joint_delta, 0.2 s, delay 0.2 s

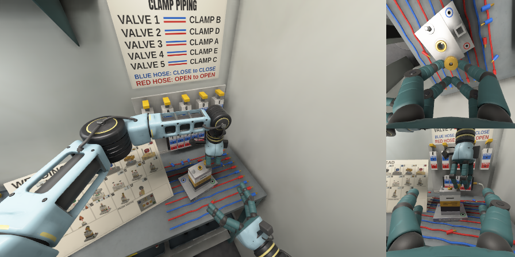R joints -38 37 -22 135 10 9 92, 357 -66 1011, 76 64 7, 64 -77 0, 112, tips 19 -66 131, 19 66 131, -19 66 131, -19 -66 131. L joints 89 10 -92 76 -90 88 72, 499 -7 1006, 0 0 -100, 99 13 0, 21, tips 18 19 131, 19 -18 131, -19 -4 131, -19 8 131. Torso joints 755. Base. Camera 138 12 1467, 77 13 -62, 16 -99 0

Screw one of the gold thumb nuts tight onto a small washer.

Rt500500500i500500500m500500500r500500500 L501516500540499501173485t500496499i500508497m500508496r500492497 B500500500
